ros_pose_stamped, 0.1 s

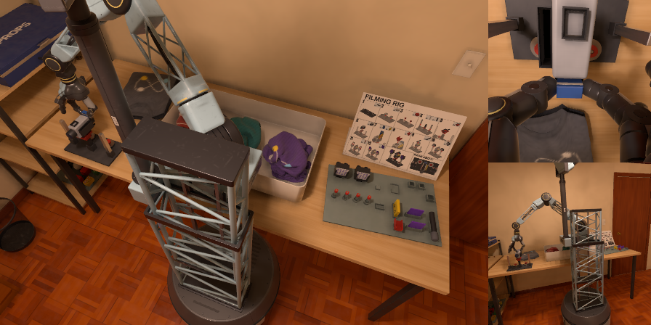R 204 716 202, -1 4 -100, 2 100 4, 25, tips 0 -26 175, 30 95 176, 0 23 178, -30 94 176. Base. Camera -507 -310 1181, 57 22 -79, 36 -93 0
pose: {position: {x: 0.2039, y: 0.7157, z: 0.2018}, orientation: {x: -0.011, y: -1.000, z: -0.021, w: 0.006}}
gripper: {position: 0.0250}
thumb: {thumb_x: 0.0000, thumb_y: -0.0256, thumb_z: 0.1752}
index: {index_x: 0.0303, index_y: 0.0949, index_z: 0.1759}
middle: {middle_x: 0.0000, middle_y: 0.0227, middle_z: 0.1781}
ring: {ring_x: -0.0303, ring_y: 0.0945, ring_z: 0.1763}
base: {forward: 0.0000, left: 0.0000, turn_left: 0.000}

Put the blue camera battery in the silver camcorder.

pose: {position: {x: 0.2037, y: 0.7156, z: 0.2013}, orientation: {x: -0.011, y: -1.000, z: -0.021, w: 0.006}}
gripper: {position: 0.0278}
thumb: {thumb_x: 0.0000, thumb_y: -0.0277, thumb_z: 0.1754}
index: {index_x: 0.0303, index_y: 0.0947, index_z: 0.1760}
middle: {middle_x: 0.0000, middle_y: 0.0239, middle_z: 0.1781}
base: {forward: 0.0000, left: 0.0001, turn_left: 0.000}
